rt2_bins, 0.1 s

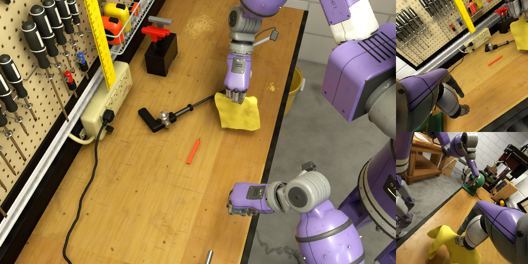R 187 -429 164, 0 -1 -100, 64 77 -1, 0, tips 14 31 124, 18 46 124, 6 45 63, -10 44 55. L 346 -148 140, 6 -7 -100, -67 73 -9, 10, tips 15 -29 124, 15 -64 125, 7 -44 74, -10 -40 66. Camera 644 217 1062, -27 -54 -80, -88 47 -2

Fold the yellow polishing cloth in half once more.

0 120 119 127 125 130 128 255 128 128 128 128 128 128 128 128 128 128 128 128 128 128 128 128 128 128 229 128 128 128 128 128 128 128 128 128 128 128 128
